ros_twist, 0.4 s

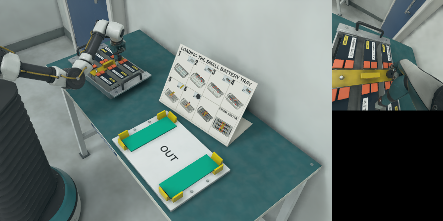R 555 -442 88, -14 -6 -99, 91 39 -15, 72, tips 15 -12 123, 15 106 124, 6 44 74, -10 40 66, -21 39 59. Base. Camera -782 -1056 1104, 69 18 -70, 24 -97 -1

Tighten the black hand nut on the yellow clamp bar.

twist: {linear: {x: 0.072, y: 0.007, z: -0.005}, angular: {x: 0.13, y: -0.25, z: 0.11}}
gripper: {position: 0.071}
thumb: {thumb_x: 0.000, thumb_y: 0.000, thumb_z: 0.000}
index: {index_x: 0.000, index_y: 0.000, index_z: 0.000}
middle: {middle_x: 0.000, middle_y: 0.000, middle_z: 0.000}
ring: {ring_x: 0.000, ring_y: 0.000, ring_z: 0.000}
little: {little_x: 0.000, little_y: 0.000, little_z: 0.000}
cmd_vel: {linear: {x: -0.001, y: 0.000}, angular: {z: 0.000}}
